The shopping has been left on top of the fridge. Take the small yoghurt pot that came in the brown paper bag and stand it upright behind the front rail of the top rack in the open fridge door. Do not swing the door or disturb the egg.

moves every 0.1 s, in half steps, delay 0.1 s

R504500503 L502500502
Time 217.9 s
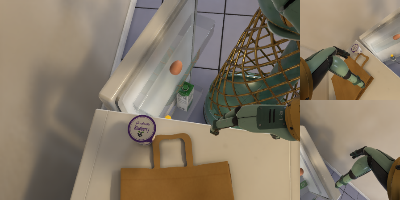C566 R503608403500600500401500517081t513490603i518589604m503589605e555558448 L532616284500600500598500483081t513510603i518411604m503411605e536563326

L489504504502498500500
L467512505506492501500
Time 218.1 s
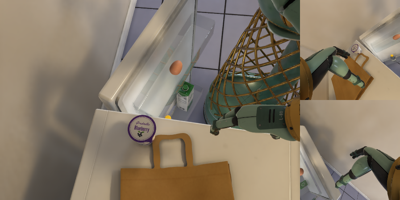C566 R503608403500600500401500517081t513490603i518589604m503589605e555558448 L531616284500600501599500483081t513510603i518411604m503411605e536563326

L444522505512486502500
L426528508516480503500
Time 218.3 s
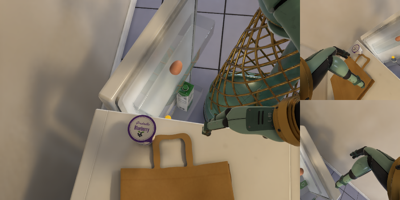C566 R503608403500600500401500517081t513490603i518589604m503589605e555558448 L524618285499600505599501488081t513510603i518411604m503411605e533565327

L419530509520476503500
L422530507522474504500
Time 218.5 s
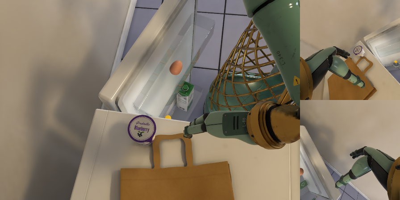C566 R502608403500600500401500517081t513490603i518589604m503589605e555558448 L515622286498599513600502497081t513510603i518411604m503411605e529568327

R504500501 L426528508522474504500
L428528508522472504500
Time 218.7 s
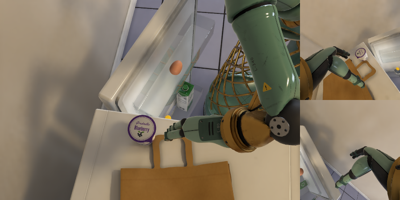C566 R502608403500600500401500517081t513490603i518589604m503589605e555558448 L507625287496598521600503507081t513510603i518411604m503411605e526570328

L428530508522472504500
L425534510522472504500
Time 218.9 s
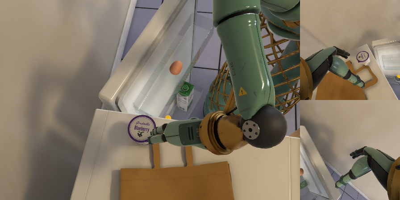C566 R503608403500600500401500517081t513490603i518589604m503589605e555558448 L498628288493596528598502517081t513510603i518411604m503411605e524573328

L431538513520474503500
L440544516517478505500
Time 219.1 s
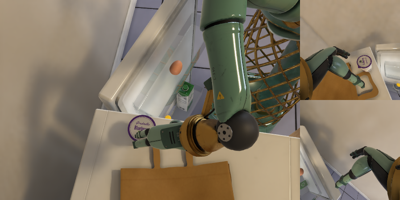C566 R503608403500600500401500517081t513490603i518589604m503589605e555558448 L490633289490593535596501527081t513510603i518411604m503411605e521576328

L457544517513484504500
L477540518508488501500
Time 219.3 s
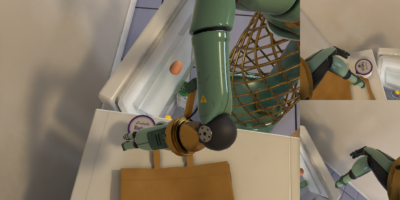C566 R502608403500600500401500517081t513490603i518589604m503589605e555558448 L485638291486591539594500533081t513510603i518411604m503411605e519579328

L491526515504492501500
L499510508502496502500
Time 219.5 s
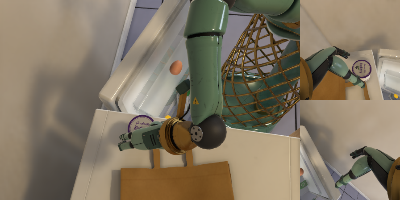C566 R502608403500600500401500517081t513490603i518589604m503589605e555558448 L483641292485590540593499535081t513510603i518411604m503411605e519580329

hold
hold
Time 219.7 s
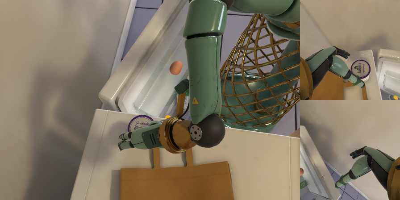C566 R503608403500600500401500517081t513490603i518589604m503589605e555558448 L483641293484590541593500536081t513510603i518411604m503411605e518580329

hold
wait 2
L506498503
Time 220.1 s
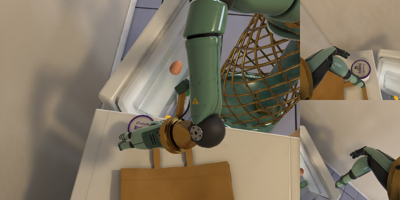C566 R503608403500600500401500517081t513490603i518589604m503589605e555558448 L483641292484590541593500536081t513510603i518411604m503411605e518580329

hold
L504498503
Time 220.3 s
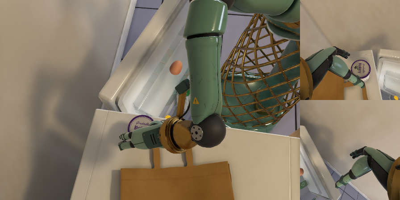C566 R503608403500600500401500517081t513490603i518589604m503589605e555558448 L483641293484590541593500536081t513510603i518411604m503411605e518580329

hold
hold
L498520510
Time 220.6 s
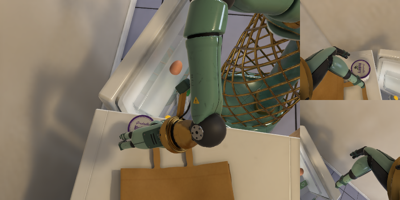C566 R503608403500600500401500517081t513490603i518589604m503589605e555558448 L483641293484590541593500536081t513510603i518411604m503411605e518580329

L495540519
L492548525
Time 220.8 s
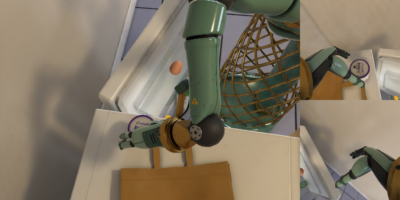C566 R503608403500600500401500517081t513490603i518589604m503589605e555558448 L483645294484590541593500536081t513510603i518411604m503411605e517582330

L492548525
L495540519
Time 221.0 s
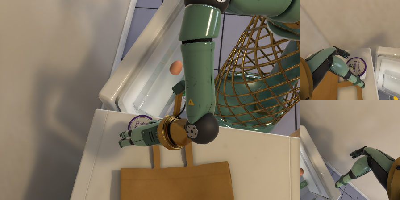C566 R502608403500600500401500517081t513490603i518589604m503589605e555558448 L481651297484590541593500536081t513510603i518411604m503411605e516584331

L498528514
L501514508
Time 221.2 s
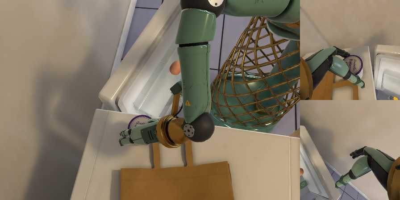C566 R502608403500600500401500517081t513490603i518589604m503589605e555558448 L481654298484590541593500536081t513510603i518411604m503411605e515585331

hold
hold
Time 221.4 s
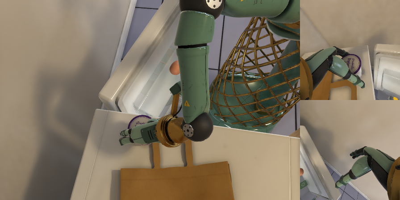C566 R503608403500600500401500517081t513490603i518589604m503589605e555558448 L481655298484590541593500536081t513510603i518411604m503411605e515586331

Lt500496501i500504501m500504500
Lm500505500
Lt500496501i500506501m500505500
Lt500494500i500506500m500505500
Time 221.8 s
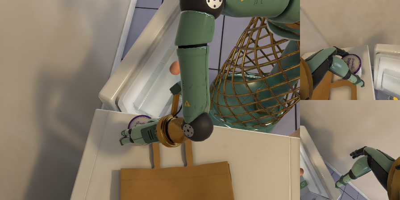C566 R503608403500600500401500517081t513490603i518589604m503589605e555558448 L481655298484590541593500536081t513508604i518414605m503413605e515586331

Lt500494500m500505500
Li500504500m500505500
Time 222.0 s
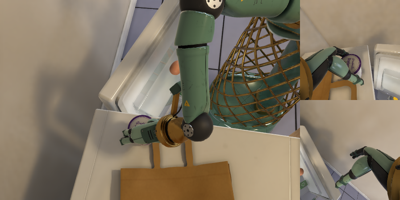C566 R503608403500600500401500517081t513490603i518589604m503589605e555558448 L480655298484590541593500536073t513504605i518419606m503417605e515586331

Lt500495500i500505500m500505500
Lt500494500i500505500m500505500
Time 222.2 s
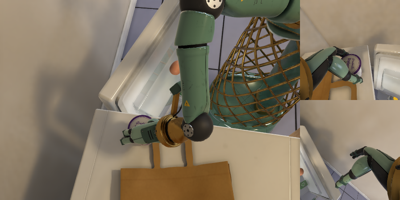C566 R503608403500600500401500517081t513490603i518589604m503589605e555558448 L480655298484590541593500536066t513500604i518422605m504421605e515586331

Li500505500m500505500
Lt500498500i500499500m500505500
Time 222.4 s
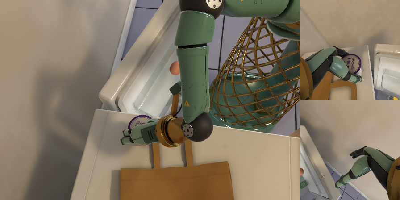C566 R503608403500600500401500517081t513490603i518589604m503589605e555558448 L480655298484590541593500536060t513497604i518425605m504424605e515586331

Lt500501500m500505500
Lt500498500i500501500m499500500
Lt500493500i500505500m500501500
Lt500488500i500508500m500502500
Lt500487500i500508500m500504500
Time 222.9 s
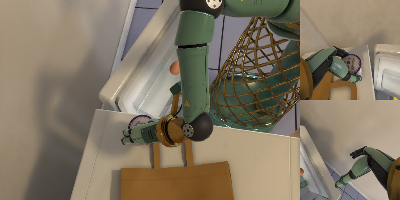C566 R503608403500600500401500517081t513490603i518589604m503589605e555558448 L481655299484590541593500536056t513494604i518426605m503425605e515586331

L502496502t500489500
L502484502t500489500i500508500m500506499
L502470502
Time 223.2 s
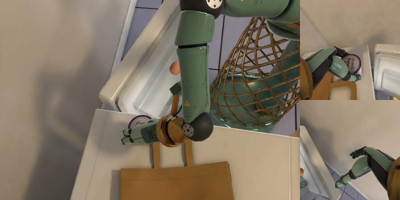C566 R502608403500600500401500517081t513490603i518589604m503589605e555558448 L480654299484590541593500536055t513494604i518426605m503425605e515585331

L504460501t501489500
L504456503
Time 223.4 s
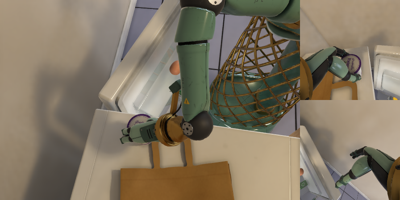C566 R502608403500600500401500517081t513490603i518589604m503589605e555558448 L480651298484590541593500536055t513494604i518427605m503426605e516583332

L504470503
hold
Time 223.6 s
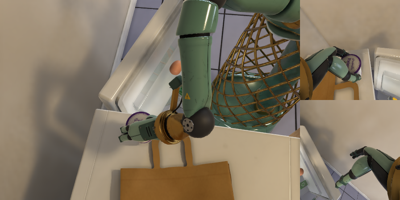C566 R503608403500600500401500517081t513490603i518589604m503589605e556558448 L480646299484590541593500536055t513494604i518427605m503426605e517581333

hold
hold
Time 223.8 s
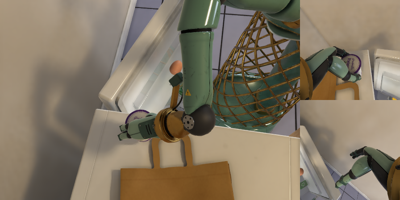C566 R503608403500600500401500517081t513490603i518589604m503589605e555558448 L480646298484590541593500536055t513494604i518427605m503426605e517581333

hold
hold
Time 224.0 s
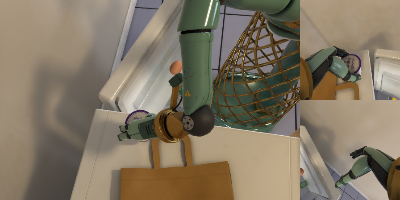C566 R502608403500600500401500517081t513490603i518589604m503589605e555558448 L480646298484590541593500536055t513494604i518427605m503426605e517581333

Le513486486
Le527470470
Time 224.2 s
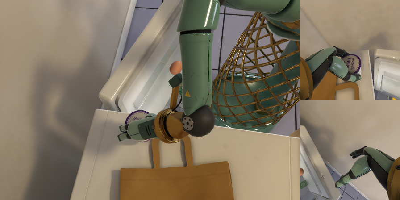C566 R502608403500600500401500517081t513490603i518589604m503589605e555558448 L480646298484590541593500536055t513494604i518427605m503426605e518580332

Le535468463
Le537472460
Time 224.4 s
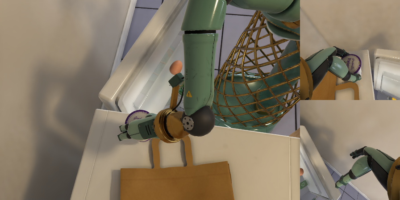C566 R502608403500600500401500517081t513490603i518589604m503589605e556558448 L480646299484590541593500536055t513494604i518427605m503426605e522575328

Le540476458
L505498509e538480466
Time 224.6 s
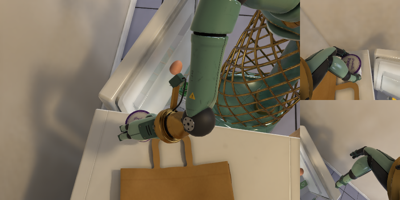C566 R503608403500600500401500517081t513490603i518589604m503589605e555558448 L480646298484590541593500536055t513494604i518427605m503426605e524574326

L508502534e524482490
L512506563
